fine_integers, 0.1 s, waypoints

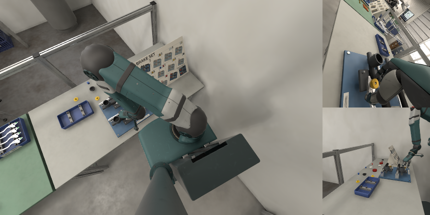R 331 240 90, 14 -11 -98, 59 81 -1, 32, tips 15 14 124, 15 79 125, 6 43 74. Base. Head -25 68. Camera -8 149 934, 34 -16 -93, -42 -91 0
33091,24015,8978,9206,28292,-894,3223,1459,1406,12421,1480,7914,12543,629,4343,7393,0,0,0,-4374,11882

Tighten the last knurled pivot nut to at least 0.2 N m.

33065,24094,8954,9210,28294,-896,3100,1443,1365,12429,1480,7614,12543,626,4343,7404,0,0,9,-4341,11828
